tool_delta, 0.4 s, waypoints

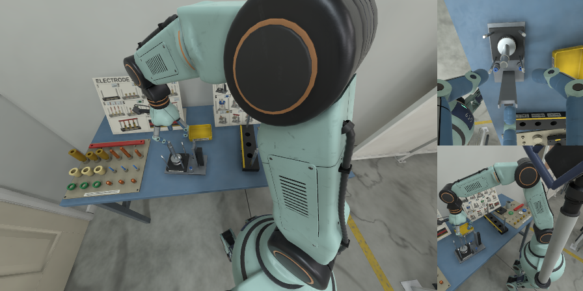R -176 433 361, 0 100 0, 57 0 82, 63, tips 0 -40 146, 34 19 147, -34 19 146. Base. Head -24 54. Camera 1520, 0 81 58, 100 0 0

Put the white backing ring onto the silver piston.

R400622499500500530501t500500500i500500500m500500500
